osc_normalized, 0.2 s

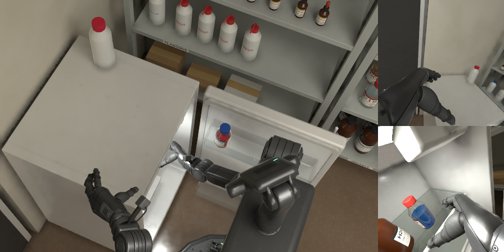R 453 -326 598, 80 38 -46, 42 -91 0, 96, tips 15 -8 124, 21 102 125, 4 102 125, -12 103 122, -28 99 105. L 409 31 1170, 17 -76 -62, -98 -7 -19, 96, tips 15 12 123, 21 -106 124, 4 -106 125, -13 -107 122, -28 -104 102. Camera 89 436 2445, 14 -45 -88, -92 -39 5

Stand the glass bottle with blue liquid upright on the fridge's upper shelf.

[-0.234, 0.035, 0.011, 0.000, 0.000, 0.000, -0.99, 0.000, 0.000, 0.000, 0.000, 0.000, 0.000, 0.000, 0.000, 0.000, 0.000, 0.000, 0.000, 0.000, 0.000, 0.000, 0.000, 0.000, 0.000, 0.000, 0.000, 0.000, -1.00, 0.000, 0.000, 0.000, 0.000, 0.000, 0.000, 0.000, 0.000, 0.000, 0.000, 0.000, 0.000, 0.000, 0.000, 0.000]
